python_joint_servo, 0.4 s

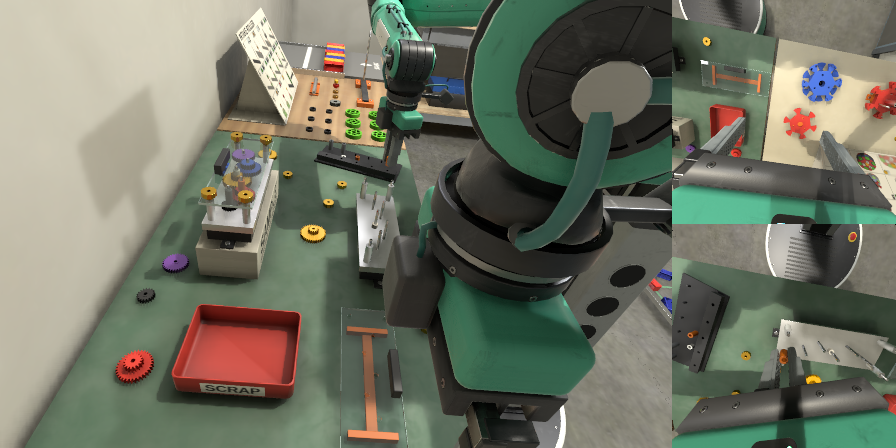R joints 76 38 -97 133 71 -86 75, 372 -112 148, 0 0 -100, -35 94 0, 12. L joints 7 98 -3 114 99 -90 23, 435 522 319, 0 0 -100, 0 100 0, 110. Torso joints 708. Base. Camera 519 657 552, -5 -79 -62, -99 -2 10
right.servo_j([1.331, 0.666, -1.690, 2.316, 1.248, -1.505, 1.317])
right.gripper.move(0.012)
left.servo_j([0.117, 1.715, -0.055, 1.982, 1.728, -1.571, 0.399])
left.gripper.move(0.110)
torso.move(0.708)
base.move(0.000, 0.000, 0.000)

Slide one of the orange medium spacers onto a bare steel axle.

right.servo_j([1.332, 0.447, -1.687, 2.195, 1.259, -1.520, 1.180])
right.gripper.move(0.000)
left.servo_j([0.119, 1.716, -0.055, 1.984, 1.729, -1.571, 0.400])
